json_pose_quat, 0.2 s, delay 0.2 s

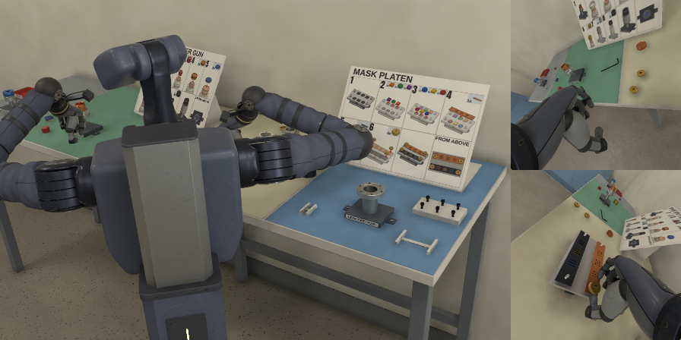R 510 -182 56, 1 0 -100, 81 59 0, 21, tips 16 22 107, 17 72 108, 6 44 72, -10 41 61, -21 40 57. L 600 271 121, 0 0 -100, -98 17 0, 26, tips 16 -18 107, 16 -76 108, 6 -43 74, -10 -40 66, -21 -39 59. Base. Camera -1040 -33 785, 88 -13 -45, -17 -98 -5
{"right": {"position": [0.510, -0.182, 0.056], "rotation": [0.002, 0.453, 0.891, 0.001], "gripper": 0.021, "thumb": [0.016, 0.022, 0.107], "index": [0.017, 0.072, 0.108], "middle": [0.006, 0.044, 0.072], "ring": [-0.010, 0.041, 0.061], "little": [-0.021, 0.040, 0.057]}, "left": {"position": [0.600, 0.271, 0.121], "rotation": [0.000, -0.643, 0.766, 0.001], "gripper": 0.026, "thumb": [0.016, -0.018, 0.107], "index": [0.016, -0.076, 0.108], "middle": [0.006, -0.043, 0.074], "ring": [-0.010, -0.040, 0.066], "little": [-0.021, -0.039, 0.059]}, "base": [0.000, 0.000, 0.000]}

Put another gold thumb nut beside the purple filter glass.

{"right": {"position": [0.531, -0.202, 0.072], "rotation": [0.002, 0.477, 0.879, 0.001], "thumb": [0.017, 0.022, 0.107], "index": [0.018, 0.071, 0.107], "middle": [0.006, 0.043, 0.073], "ring": [-0.010, 0.041, 0.064], "little": [-0.021, 0.039, 0.059]}, "left": {"gripper": 0.027, "thumb": [0.015, -0.018, 0.107], "index": [0.016, -0.075, 0.108], "middle": [0.007, -0.043, 0.074], "little": [-0.021, -0.039, 0.060]}}
